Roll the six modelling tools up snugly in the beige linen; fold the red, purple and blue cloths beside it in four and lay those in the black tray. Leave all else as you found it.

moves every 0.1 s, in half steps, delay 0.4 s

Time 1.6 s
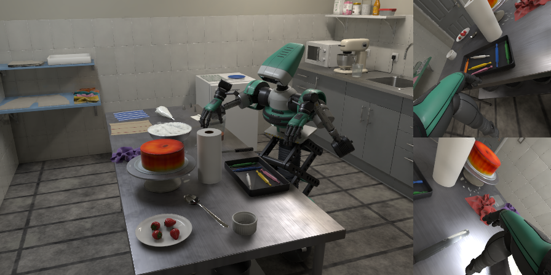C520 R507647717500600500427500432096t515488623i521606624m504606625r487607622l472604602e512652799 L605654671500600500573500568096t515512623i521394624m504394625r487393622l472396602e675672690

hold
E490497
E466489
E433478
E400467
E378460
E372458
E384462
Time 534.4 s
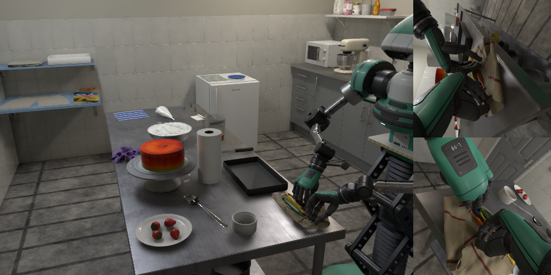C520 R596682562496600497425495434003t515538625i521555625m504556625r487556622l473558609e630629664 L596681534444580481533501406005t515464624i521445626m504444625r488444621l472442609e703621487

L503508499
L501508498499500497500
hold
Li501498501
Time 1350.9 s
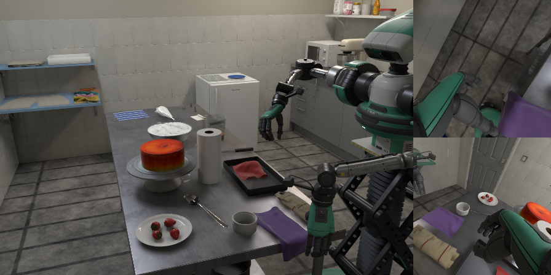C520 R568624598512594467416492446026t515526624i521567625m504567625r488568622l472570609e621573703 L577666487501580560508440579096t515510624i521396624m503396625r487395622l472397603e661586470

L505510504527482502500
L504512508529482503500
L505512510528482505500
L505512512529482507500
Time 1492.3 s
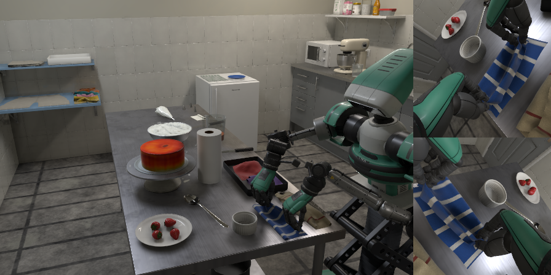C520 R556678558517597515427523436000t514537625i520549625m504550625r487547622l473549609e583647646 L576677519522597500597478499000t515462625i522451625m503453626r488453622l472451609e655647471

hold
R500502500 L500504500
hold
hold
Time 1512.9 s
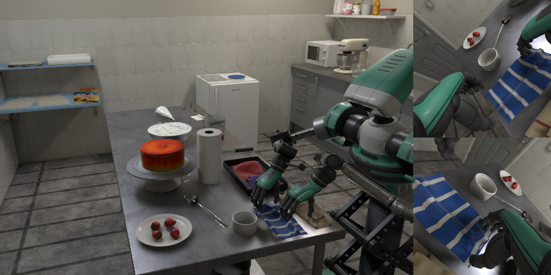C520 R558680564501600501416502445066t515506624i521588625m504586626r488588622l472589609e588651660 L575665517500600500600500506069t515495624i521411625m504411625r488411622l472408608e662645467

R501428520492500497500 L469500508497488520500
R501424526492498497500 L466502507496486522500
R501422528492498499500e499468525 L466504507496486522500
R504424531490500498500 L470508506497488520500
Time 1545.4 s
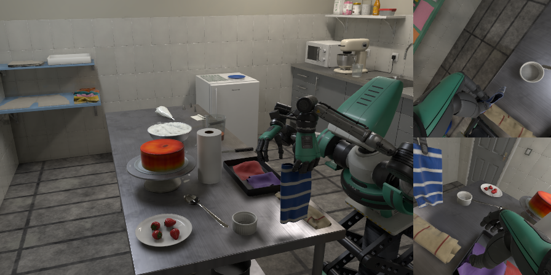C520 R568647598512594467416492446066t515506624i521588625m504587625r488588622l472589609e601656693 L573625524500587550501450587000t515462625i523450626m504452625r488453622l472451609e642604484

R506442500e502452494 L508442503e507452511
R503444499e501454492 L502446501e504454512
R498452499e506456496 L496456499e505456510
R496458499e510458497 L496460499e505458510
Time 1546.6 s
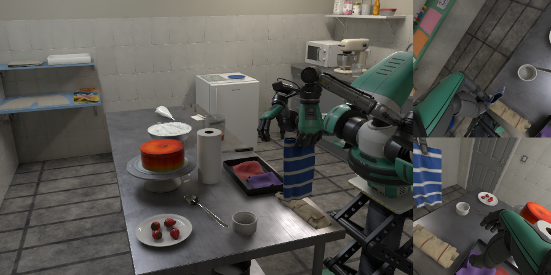C520 R568624598512594467416492446066t515506624i521588625m504587625r488588622l472589609e605634691 L574602524500587550501450587000t515462625i523450626m504452625r488453622l472451609e645581489

hold
hold
hold
hold
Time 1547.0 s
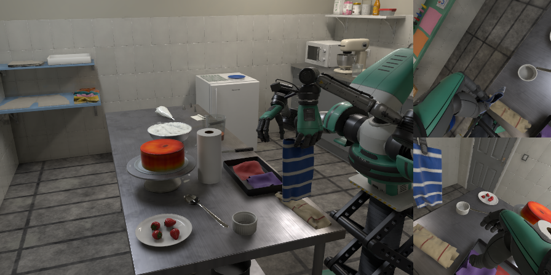C520 R567625598513594467416493446066t515506624i521588625m504587625r488588622l472589609e604634691 L573603524501587550501450587000t515462625i523450626m504452625r488453622l472451609e644581489

hold
L503498499497504501500
R499498502498502499500 L503498499495508502500e508490503
R499500502497502497500 L503500499493514502500e513482505
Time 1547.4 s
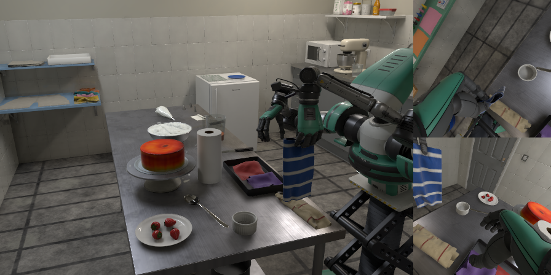C520 R568624598513594467416492446066t515506624i521588625m504587625r488588622l472589609e604634691 L573603524500587550501450587000t515462625i523450626m504452625r488453622l472451609e644581489

R499502504495502496500 L504500501490520503500e518480504
R498500506493500495500 L506498502490524505500e522476504
R500502506493500495500 L509498499487528506500e525476503
R500502506493502495500 L507498498485530507500e523478502
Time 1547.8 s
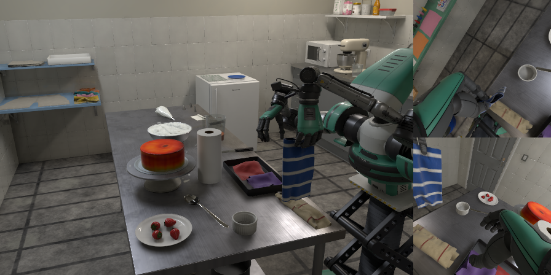C520 R568624598513593467416492447066t515506624i521588625m504587625r488588622l472589609e605634691 L573603524502588548505452588000t515462625i523450626m504452625r488453622l472451609e646579489

R501504504494502494500 L505500498485530507500
R499502504492502493500 L505500498485530505500
R497502503491502495500 L507500498485530505500
R496504505493502495500 L506500500485530505500
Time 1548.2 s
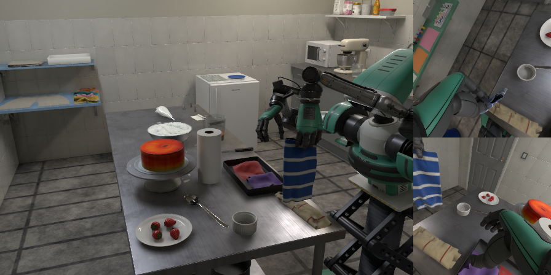C520 R567625599516591462415493447066t515506624i521588625m504587625r488588622l472589609e608634694 L575603523507592540523460589000t515462625i523450626m504452625r488453622l472451609e650575490

R498504506494502494500 L509500499485530505500e518494492
R498502506494502494500 L509498499485532505500
R499502504493502495500 L509498499487532506500
R499504504493502495500 L507500498491532507500
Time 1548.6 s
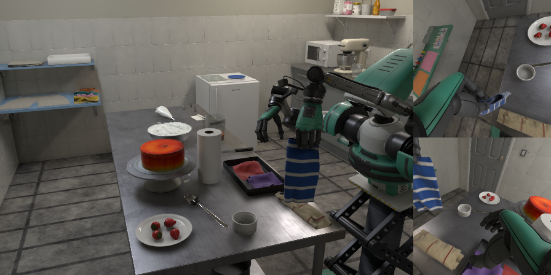C520 R567626600519588457414494449066t515506624i521588625m504587625r488588622l472589609e610635695 L576604523510596527543471585000t515462625i523450626m504452625r488453622l472451609e653574488

R499504504494500494500 L507502498494532506500
R499502504495500496500 L507502498495532507500
R501502504495500496500 L507502498496532505500
R501502504495500496500 L510500497498534506500
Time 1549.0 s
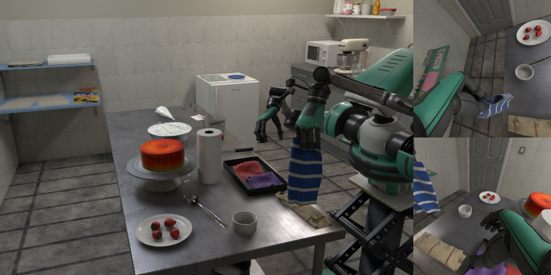C520 R567626601522585453413495451066t515506624i521588625m504587625r488588622l472589609e612638696 L578604522512598515563481575000t515462625i523450626m504452625r488453622l472451609e656574485

R499502504495500496500 L510500497498534506500
R499502502495500496500 L508502495498534506500
R499502504495502496500 L508502496498534506500
R499502504495502496500 L510502497500534506500
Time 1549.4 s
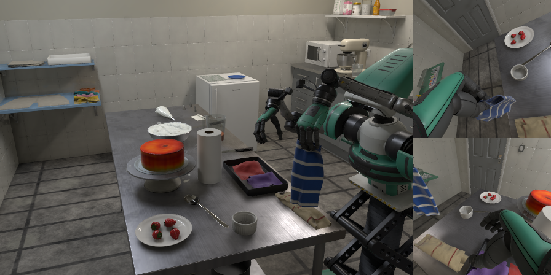C520 R566627601525582449413496451066t515506624i521588625m504587625r488588622l472589609e613641695 L579604521510599509580486559000t515462625i523450626m504452625r488453622l472451609e660577480

R499502504495500496500 L511500498500534506500
R499502502497500497500 L510502497498534506500
R499502502497500497500 L510502497498534506500
R499502504495500496500 L508502496498534506500
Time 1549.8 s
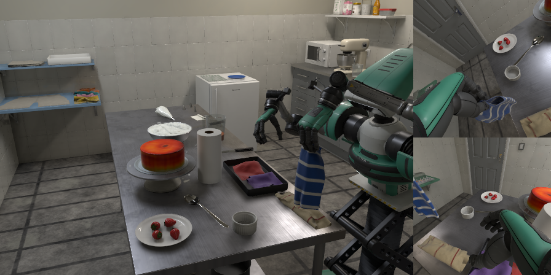C520 R566627602527580446412496452066t515506624i521588625m504587625r488588622l472589609e613644694 L581605520508600505592491537000t515462625i523450626m504452625r488453622l472451609e664582475

R499502504495500496500 L508502496498534506500
R499502504495500496500 L508502496498532506500
R499502504495500496500 L510502497501532504500
R499502504495500496500 L510504497501534504500
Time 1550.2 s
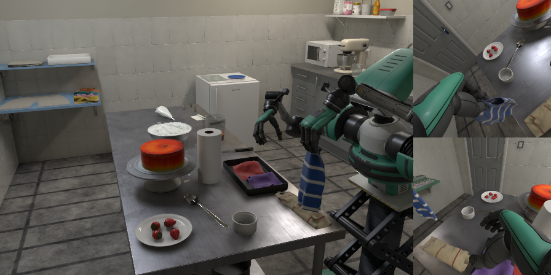C520 R566628602529577443412497452066t515506624i521588625m504587625r488588622l472589609e614646694 L583605520504600502599495513000t515462625i523450626m504452625r488453622l472451609e667587470

R499502504495500496500 L508504496499534504500e512512491
L508502496499534502500
R499502502497502497500 L508500496500534500500
R499502502496502499500 L508502496500534500500
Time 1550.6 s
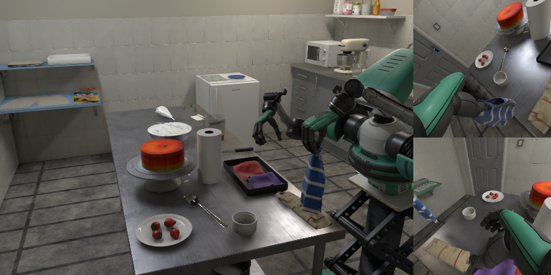C520 R566628603531574440412498452066t515506624i521588625m504587625r488588622l472589609e615649693 L584606519501600501599499489000t515462625i523450626m504452625r488453622l472451609e670591467

R499502502496500499500 L506502496500534500500
R499500502496500499500 L506502496502534501500
R499502502497500497500 L506502496502536501500
R499502502497502497500 L508502496500536500500
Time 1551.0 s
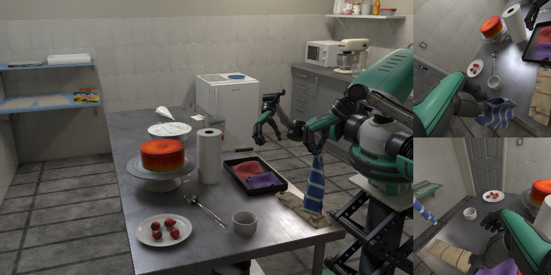C520 R565629604532572438412499453066t515506624i521588625m504587625r488588622l472589609e615651692 L586607518500600500594500465000t515462625i524450626m504452625r488453622l472451609e671594466

R499502502 L508502496500534500500
R499500502496500499500 L507502498500534500500
R501502504496500499500 L505502498501534498500e490500503
R499502504497500497500 L505502498501534498500
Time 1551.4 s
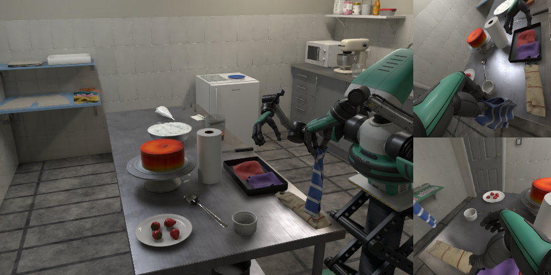C520 R565629604533570436412499453066t515506624i521588625m504587625r488588622l472589609e616653692 L587607517499600500582501442000t515461625i524450626m504452625r488453622l472451609e670597465

R499502502497500497500 L507502498500534500500
R499500502496502499500 L508504496500534500500
R501502503496502499500 L508504495500534500500
L508502496500530500500
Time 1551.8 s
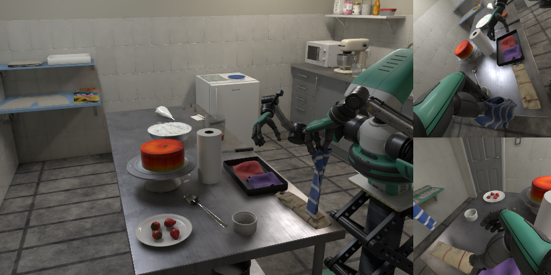C520 R565630604533568434411499454066t515506624i521588625m504587625r488588622l472589609e617655691 L588608517500600500565500424000t515461625i524450626m504452625r488453622l472451609e668598465

R499500502499500497500 L505502498498526499500
L503500499498518499500
R499500502498500499500 L501500498500512500500
hold
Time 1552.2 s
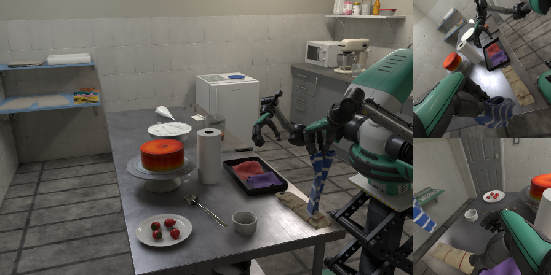C520 R565630605534565432411499454066t515506624i521588625m504587625r488588622l472589609e617656691 L590609516499600500544501410000t515461625i524450626m504452625r488453622l472451609e665600465

hold
hold
hold
hold
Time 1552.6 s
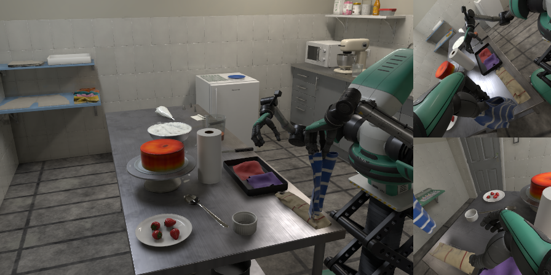C520 R565630605534564432411499454066t515506624i521588625m504587625r488588622l472589609e618657691 L590609515499600500533500406000t515461625i524450626m504452625r488453622l472451609e663601466

B500498500
B500494500
B500487500
B500479500
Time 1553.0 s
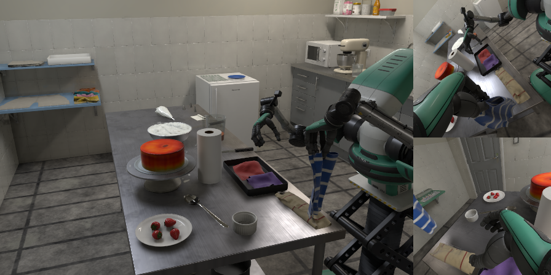C520 R565630605534564432411499454066t515506624i521588625m504587625r488588622l472589609e618657691 L590609515499600500533500406000t515461625i524450626m504452625r488453622l472451609e663600466

B500471499
B500464499
B499458499
B499453500
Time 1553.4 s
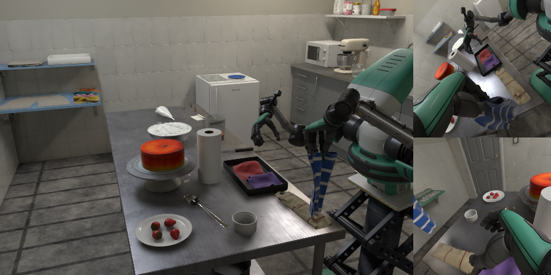C520 R563630609534565432411499454066t515506624i521588625m504587625r488588622l472589609e616657695 L589609519499600500533501406000t515461625i524450626m504452625r488453622l472451609e661600471

B500448499
B500443499
B499440499
B499437499
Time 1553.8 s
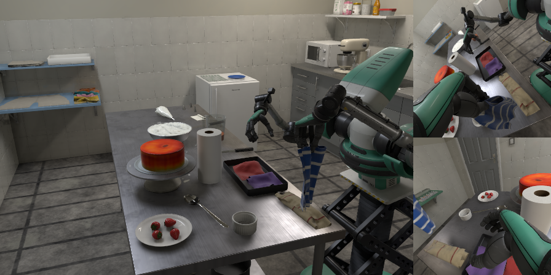C520 R558630626534565432411499455066t515506624i521588625m504587625r488588622l472589609e611657712 L583609536499600500533501406000t515461625i524450626m504452625r488453622l472451609e656601487

B500436499
B500435499
B500436499
B499437499
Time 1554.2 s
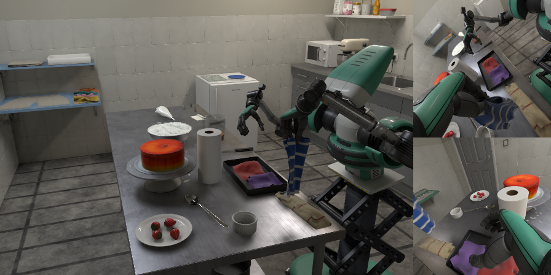C520 R549630650534565432411499455066t515506624i521588625m504587625r488588622l472589609e603657735 L574609560499600500533500405000t515461625i524450626m504452625r488453622l472451609e647601510

B499439499
B499441499
B500445499
B500450499
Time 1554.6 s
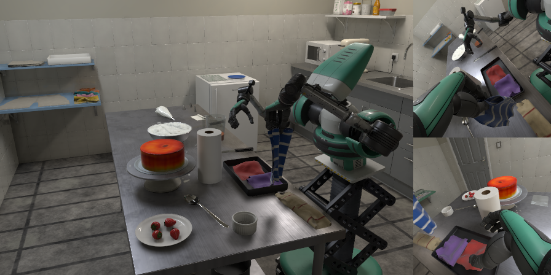C520 R541630673534564431411499455066t515506624i521588625m504587625r488588622l472589609e594657761 L566609583499600500532500405000t515461625i524450626m504452625r488453622l472451609e638600536

B500456499
B500462500
B500468500
B500475499
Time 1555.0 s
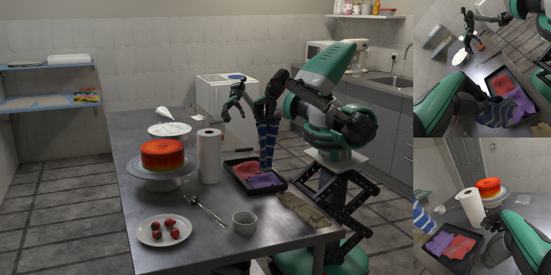C520 R534630696534564431410499455066t515506624i521588625m504587625r488588622l472589609e587657783 L558609606499600500532500405000t515461625i524450626m504452625r488453622l472451609e630600558

B499483499
B500490500
hold
hold
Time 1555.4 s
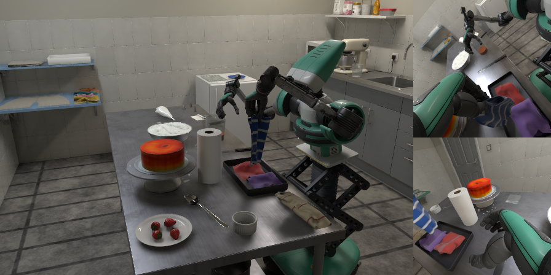C520 R529630710534564431410499456066t515506624i521588625m504587625r488588622l472589609e583657796 L553609620499600500532500405000t515461625i524450626m504452625r488453622l472451609e625600571

hold
hold
hold
hold
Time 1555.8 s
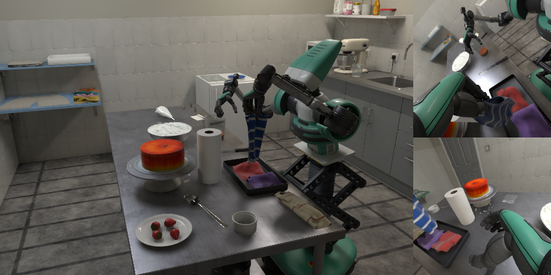C520 R528630714534564431410499456066t515506624i521588625m504587625r488588622l472589609e582657798 L552609624499600500532500405000t515461625i524450626m504452625r488453622l472451609e624600573

hold
hold
hold
hold
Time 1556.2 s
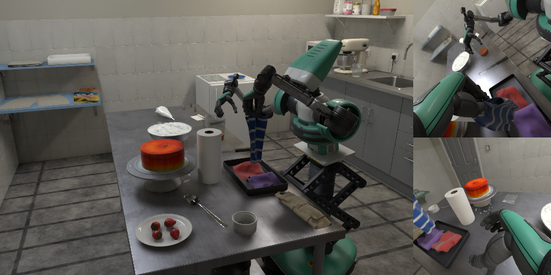C520 R528630714534564431410499456066t515506624i521588625m504587625r488588622l472589609e582657798 L552609624499600500532500405000t515461625i524450626m504452625r488453622l472451609e624600573

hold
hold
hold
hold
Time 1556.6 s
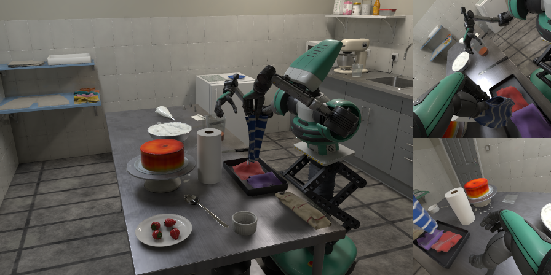C520 R528630713534565431410499456066t515506624i521588625m504587625r488588622l472589609e582657798 L552609623499600500532500405000t515461625i524450626m504452625r488453622l472451609e624600573

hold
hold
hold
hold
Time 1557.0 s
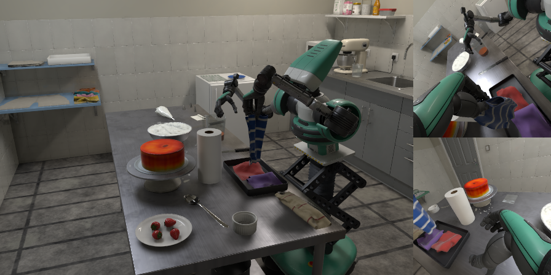C520 R528630713534565431410499456066t515506624i521588625m504587625r488588622l472589609e582657798 L552609623499600500532500405000t515461625i524450626m504452625r488453622l472451609e624600573

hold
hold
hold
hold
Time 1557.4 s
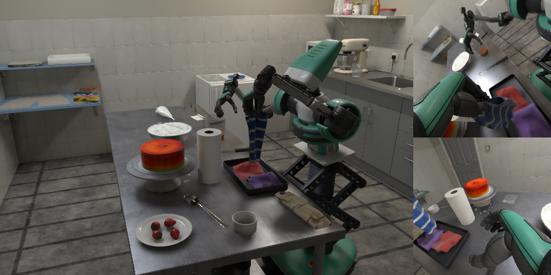C520 R528630713534564431410499456066t515506624i521588625m504587625r488588622l472589609e582657798 L552609623499600500532500405000t515461625i524450626m504452625r488453622l472451609e624600573

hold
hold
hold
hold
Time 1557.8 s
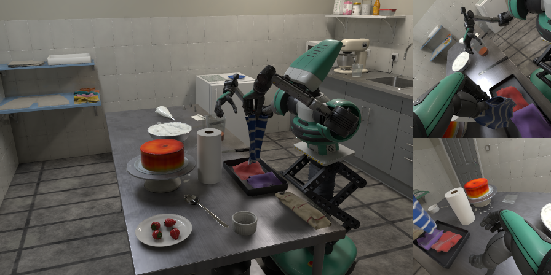C520 R528630713534564431410499456066t515506624i521588625m504587625r488588622l472589609e582657798 L552609623499600500532500405000t515461625i524450626m504452625r488453622l472451609e624600573

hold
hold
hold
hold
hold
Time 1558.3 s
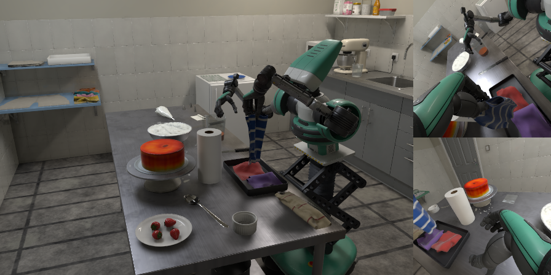C520 R528630713534564431410499456066t515506624i521588625m504587625r488588622l472589609e582657798 L552609623499600500532500405000t515461625i524450626m504452625r488453622l472451609e624600573

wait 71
L502502501
L503506503
L506514506
L508518507
L512522508
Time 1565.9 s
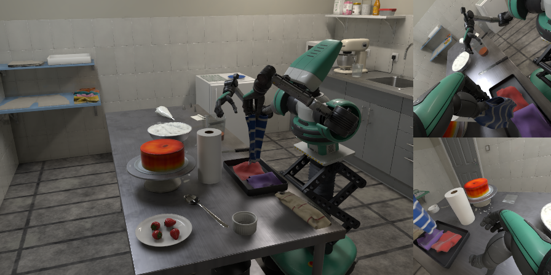C520 R528630713534564431410499456066t515506624i521588625m504587625r488588622l472589609e582657798 L552609624499600500532500405000t515461625i524450626m504452625r488453622l472451609e624601573

L512524508500498500500
L511526510
L511528510
L509526510
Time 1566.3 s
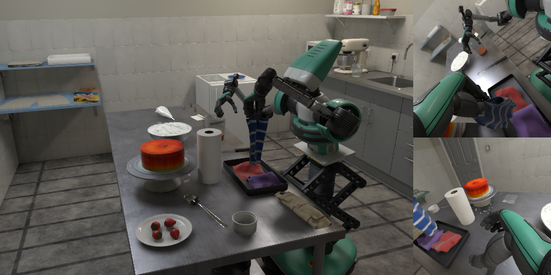C520 R528630713534564431410499456066t515506624i521588625m504587625r488588622l472589609e582657798 L553613625499600500532500405000t515461625i524450626m504452625r488453622l472451609e626602572

L508522507
L504520506
L501518504
L499518502
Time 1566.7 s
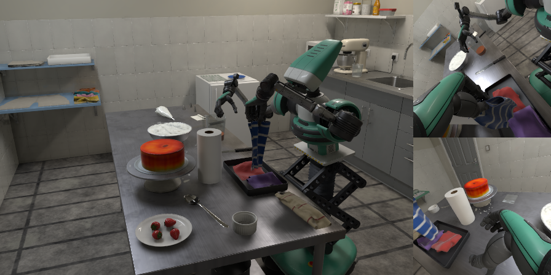C520 R528630713534564431410499456066t515506624i521588625m504587625r488588622l472589609e582657798 L556619627499600500533500406000t515461625i524450626m504452625r488453622l472451609e629605570

L499518502
L499518502
L499516504
L499516504
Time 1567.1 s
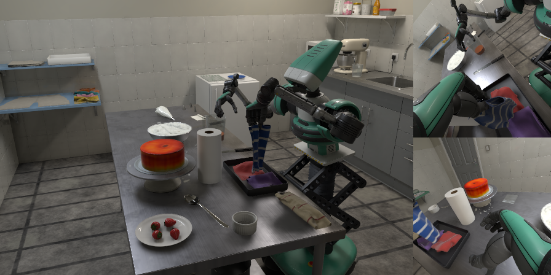C520 R528630713534564431410499456066t515506624i521588625m504587625r488588622l472589609e582657798 L556623628499600500533500406000t515461625i524450626m504452625r488453622l472451609e629607570

L498516506e501498498
L497514508
L497510509
L496508511
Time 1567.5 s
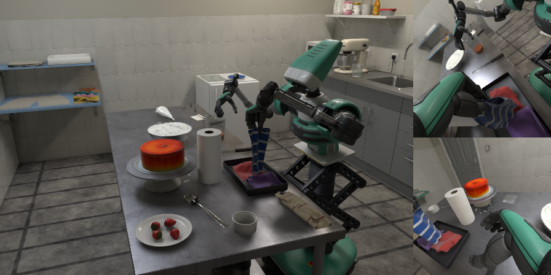C520 R528630713534565431410499456066t515506624i521588625m504587625r488588622l472589609e582657798 L556626628499600500533500406000t515461625i524450626m504452625r488453622l472451609e630608569

L495508515
L493508519
L493508521
L492506523
